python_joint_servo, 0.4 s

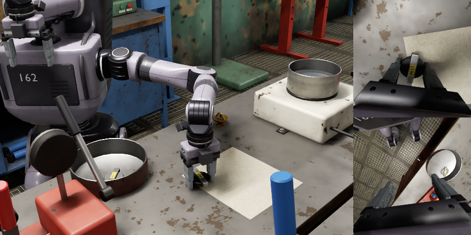R joints 154 -13 -118 55 -17 101 -122, 335 66 325, 0 0 -100, 0 100 0, 94. L joints 77 71 -69 76 84 -97 31, 451 524 17, 1 -1 -100, -45 89 -1, 55. Torso joints 306. Camera 1384 554 713, -88 -8 -47, -7 100 -4
right.servo_j([2.693, -0.221, -2.057, 0.966, -0.299, 1.761, -2.126])
right.gripper.move(0.094)
left.servo_j([1.345, 1.240, -1.197, 1.334, 1.470, -1.699, 0.537])
left.gripper.move(0.055)
torso.move(0.306)

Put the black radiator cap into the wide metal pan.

right.servo_j([2.694, -0.218, -2.058, 0.977, -0.300, 1.753, -2.125])
left.servo_j([1.456, 1.224, -1.156, 1.368, 1.475, -1.853, 0.586])
left.gripper.move(0.045)
torso.move(0.308)
